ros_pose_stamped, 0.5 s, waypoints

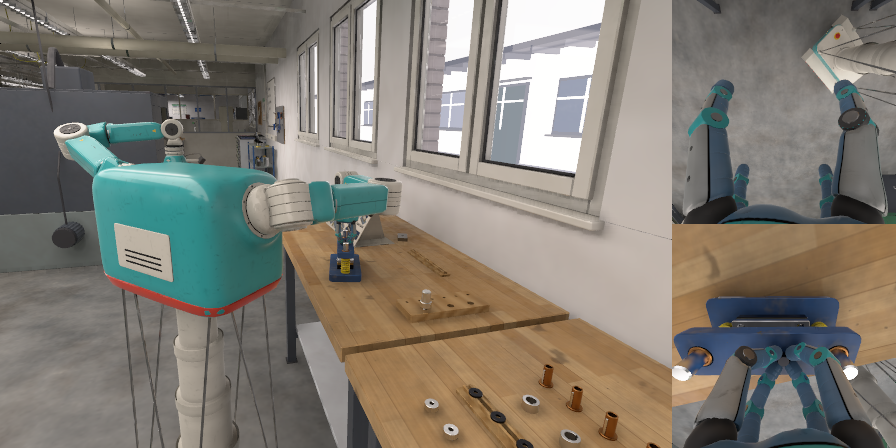R 534 -148 115, -1 0 -100, -96 27 1, 10, tips 0 -12 123, 12 0 123, 0 11 124, -12 0 123. L 291 402 278, 0 0 -100, 0 -100 0, 126, tips 0 73 123, 73 0 123, 0 -73 123, -73 0 123. Base. Camera -612 -766 529, 84 48 -26, 50 -87 1
right_pose: {position: {x: 0.5337, y: -0.1476, z: 0.1146}, orientation: {x: 0.605, y: -0.797, z: -0.003, w: 0.003}}
right_gripper: {position: 0.0099}
right_thumb: {thumb_x: 0.0000, thumb_y: -0.0122, thumb_z: 0.1232}
right_index: {index_x: 0.0119, index_y: 0.0000, index_z: 0.1230}
right_middle: {middle_x: 0.0000, middle_y: 0.0111, middle_z: 0.1236}
right_ring: {ring_x: -0.0119, ring_y: 0.0000, ring_z: 0.1228}
left_pose: {position: {x: 0.2907, y: 0.4022, z: 0.2777}, orientation: {x: -1.000, y: 0.000, z: 0.000, w: 0.001}}
left_gripper: {position: 0.1261}
left_thumb: {thumb_x: 0.0000, thumb_y: 0.0727, thumb_z: 0.1231}
left_index: {index_x: 0.0728, index_y: 0.0000, index_z: 0.1231}
left_middle: {middle_x: 0.0000, middle_y: -0.0728, middle_z: 0.1231}
left_ring: {ring_x: -0.0728, ring_y: 0.0000, ring_z: 0.1231}
base: {forward: 0.0000, left: 0.0000, turn_left: 0.000}

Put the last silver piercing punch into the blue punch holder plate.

right_pose: {position: {x: 0.5338, y: -0.1479, z: 0.1139}, orientation: {x: 0.605, y: -0.797, z: -0.003, w: 0.003}}
right_gripper: {position: 0.0179}
right_thumb: {thumb_x: 0.0000, thumb_y: -0.0156, thumb_z: 0.1223}
right_index: {index_x: 0.0153, index_y: 0.0000, index_z: 0.1221}
right_middle: {middle_x: 0.0000, middle_y: 0.0162, middle_z: 0.1227}
right_ring: {ring_x: -0.0153, ring_y: 0.0000, ring_z: 0.1219}
left_pose: {position: {x: 0.2909, y: 0.4021, z: 0.2777}, orientation: {x: -1.000, y: 0.000, z: 0.000, w: 0.001}}
base: {forward: 0.0001, left: 0.0000, turn_left: 0.000}
